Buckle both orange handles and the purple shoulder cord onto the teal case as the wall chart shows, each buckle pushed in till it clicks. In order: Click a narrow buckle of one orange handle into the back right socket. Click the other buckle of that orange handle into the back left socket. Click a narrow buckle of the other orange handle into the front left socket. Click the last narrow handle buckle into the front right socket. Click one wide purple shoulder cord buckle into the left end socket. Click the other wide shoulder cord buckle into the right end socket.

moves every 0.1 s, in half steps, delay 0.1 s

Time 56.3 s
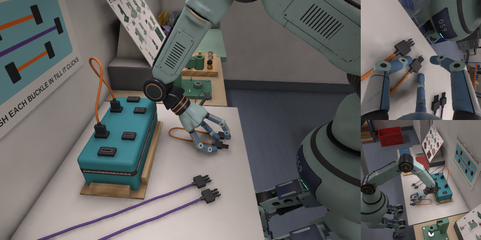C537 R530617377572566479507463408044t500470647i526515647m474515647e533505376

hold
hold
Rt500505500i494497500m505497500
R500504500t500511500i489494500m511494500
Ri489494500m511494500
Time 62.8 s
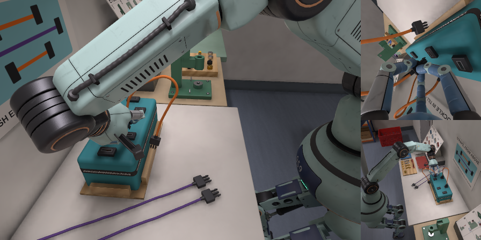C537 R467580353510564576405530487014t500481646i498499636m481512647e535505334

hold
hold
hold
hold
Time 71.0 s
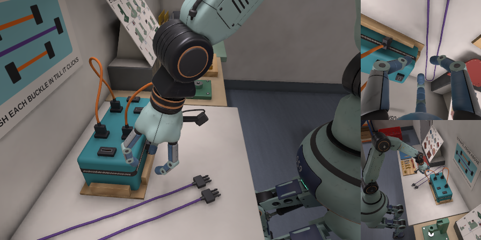C537 R485590332469595497491494401045t500470646i526515647m474515646e566472352

R544560535514452530500
R538548541518458531500
R529526547524468530500
R518506554529476528500
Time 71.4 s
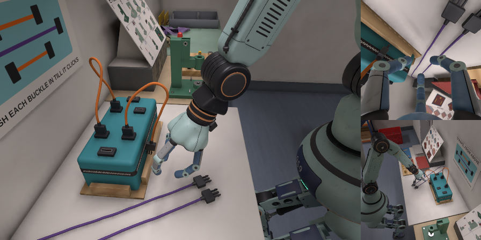C537 R494601338452587489528503404045t500470646i526515647m474515646e566471355

R506484554531482529500
R495466549527488529500
R485460542518496524500
R478466534509504515500
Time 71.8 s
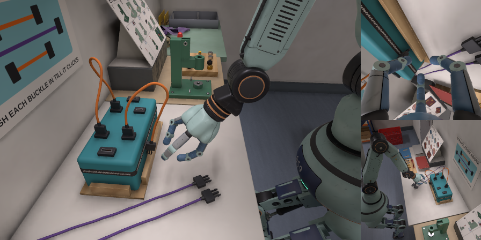C537 R495598350435576498538530412045t500470646i526515647m474515646e568470357

R476482523503504509500
R477498514502504504500
R484504506
R493502500
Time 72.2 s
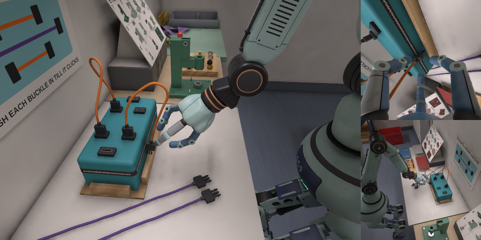C537 R490594355429571502534536413045t500470646i526515647m474515646e569470358

hold
hold
R491512499t500502500i498499500m502499500
R481522500t500505499i492495497m507496498
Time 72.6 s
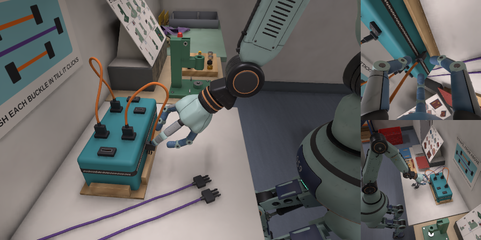C537 R489594356429571503533537413045t500470646i526515647m474515646e568470357

R476526501t500502500i499499500m502499500
R480526501t500507498i490494496m510494497
R485520502502500501500t500499501i503501501m498501501
R487514501
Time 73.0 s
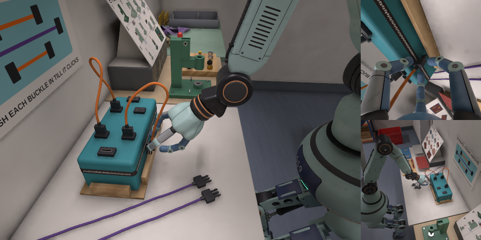C537 R484600356429571503533537413032t500475645i520511645m480512645e561474357

R493508500
Ri503502501
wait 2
Rt500511502i496498500m507496501
Rm515491494
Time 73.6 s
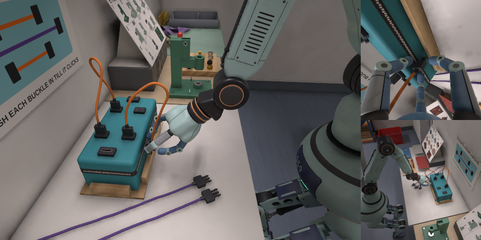C537 R483601356429570503533538413040t500472647i524514646m476514646e559476357

Rt500512501m516491493
Rt500514497m516491492
Rm513493493
Rt500517494m512492492
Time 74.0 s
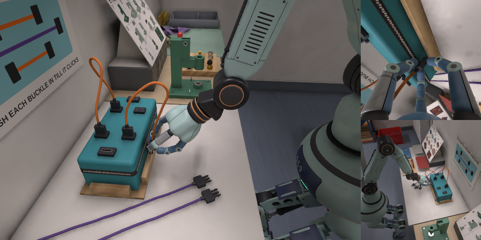C537 R483601356429570503533538413018t500484649i521512646m491506641e559476357

Rt500520492m511489491
Rt500521490i498499500
Rt500524487i497498500
Rt500525484i495497500
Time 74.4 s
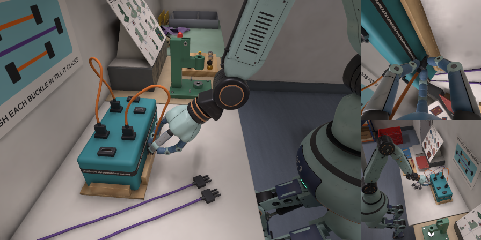C537 R483601356429570503533538413016t500491648i522513647m494512641e559476357

Rt500526482i493496499
hold
hold
R504484500t500500499i498496497
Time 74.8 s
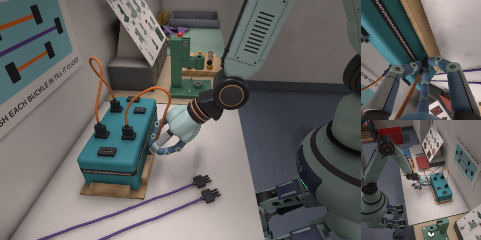C537 R483601356429570503533538413016t500494646i521513648m495515641e559476357

R511468502499500502500
R517452511498502503500i499495496
R518446524497504498500t500508495i497497496
R507446540494508487500t500515492i495499497
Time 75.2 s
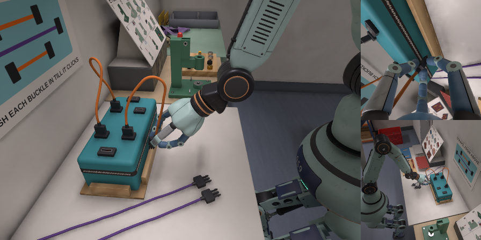C537 R485595357428569503532537413016t500487648i521510646m495509641e565472358

R493452555491512477500t500521489i494502499
R478456564492516471500
R466458568495516471500
R457464563498514473500t500508498i499501503
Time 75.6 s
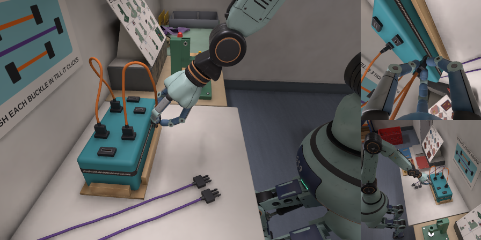C537 R484584368439579505529528409015t500490647i520511645m495512641e576467360

R458472558502512475500t500510497i498499503
R465476551503512481500t500513495i496498502
R474480540502510489500t500518491i496498501
R478492526502506497500t500521488i496498499
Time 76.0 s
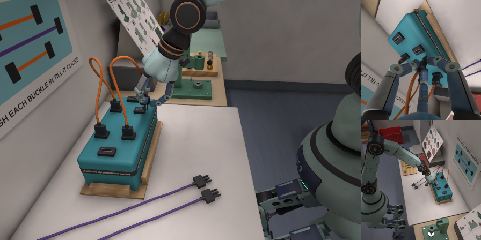C537 R476578380456589510525523406015t500489648i520511648m496511641e571469363

R478504512t500523485i496498497
R483506504502502501500
hold
hold
